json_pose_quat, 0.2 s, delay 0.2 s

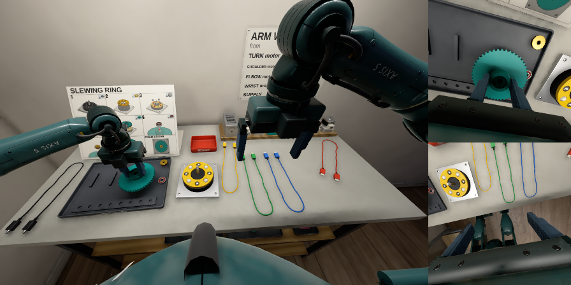R 327 -132 255, 0 0 -100, 0 -100 0, 110. L 433 248 74, 0 0 -100, 4 -100 0, 42. Base. Camera 113 -4 480, 75 -4 -66, -6 -100 0
{"right": {"position": [0.327, -0.132, 0.255], "rotation": [0.000, 1.000, 0.000, 0.000], "gripper": 0.110}, "left": {"position": [0.433, 0.248, 0.074], "rotation": [0.001, 1.000, 0.018, 0.001], "gripper": 0.042}, "base": [0.000, 0.000, 0.000]}

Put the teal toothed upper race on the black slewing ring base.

{"right": {"position": [0.327, -0.133, 0.255]}, "left": {"position": [0.434, 0.197, 0.116], "rotation": [0.000, 1.000, 0.018, 0.001], "gripper": 0.031}}
